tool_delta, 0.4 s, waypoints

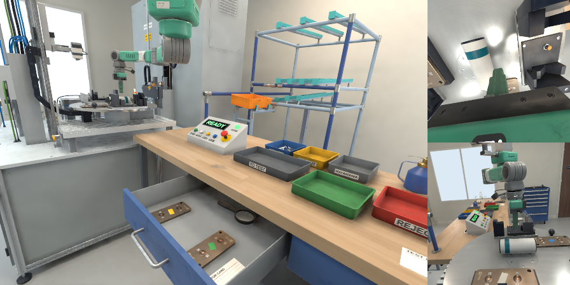R -635 86 1467, 0 100 0, 67 1 -75, 0. Camera 528, 1 28 96, 100 -5 0

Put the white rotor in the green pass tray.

R497473506512501501540
